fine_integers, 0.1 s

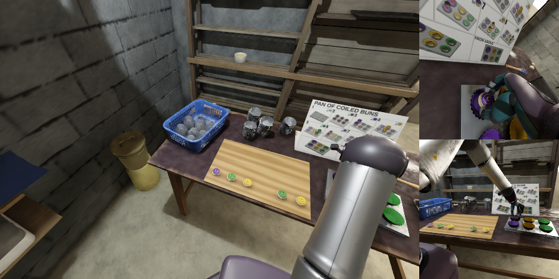R 671 -268 49, 0 0 -100, 72 -69 0, 38, tips 15 18 125, 24 71 126, 6 71 125, -10 41 61, -22 40 55. Camera 19 182 744, 66 26 -70, 36 -93 0
67085,-26793,4938,28856,12336,37,3809,1537,1773,12458,2403,7073,12578,581,7091,12519,-1029,4094,6067,-2164,4016,5464

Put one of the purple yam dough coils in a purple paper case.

67022,-26800,5512,28856,12337,38,4147,1537,1656,12447,2392,7200,12569,581,7224,12506,-1001,4068,6090,-2123,4013,5442
